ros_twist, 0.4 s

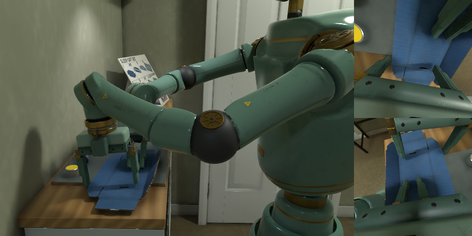R 524 115 28, 1 66 -76, 100 0 1, 21. L 572 199 27, -12 1 -99, -99 6 12, 110. Base. Camera 424 818 349, -1 -96 -26, -100 1 1

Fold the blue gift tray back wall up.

right_twist: {linear: {x: 0.000, y: 0.000, z: 0.000}, angular: {x: 0.00, y: 0.00, z: 0.00}}
right_gripper: {position: 0.021}
left_twist: {linear: {x: 0.001, y: 0.000, z: -0.004}, angular: {x: 0.00, y: 0.00, z: 0.00}}
left_gripper: {position: 0.110}
cmd_vel: {linear: {x: 0.000, y: 0.000}, angular: {z: 0.000}}
